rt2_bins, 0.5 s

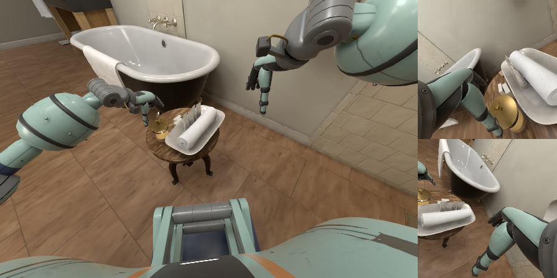R 458 -181 771, 0 0 -100, 100 0 0, 96, tips 15 -12 123, 21 106 124, 4 106 125, -13 107 122. L 612 176 611, 17 -2 -98, -86 49 -16, 72, tips 15 12 123, 15 -106 124, 6 -44 76, -10 -40 67. Camera 121 -8 1002, 64 -7 -77, -10 -99 0

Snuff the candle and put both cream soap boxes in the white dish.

0 128 128 128 128 128 128 0 128 128 128 128 128 128 128 128 128 128 128 128 153 109 133 140 131 113 113 128 117 129 128 139 129 128 128 127 128 128 128
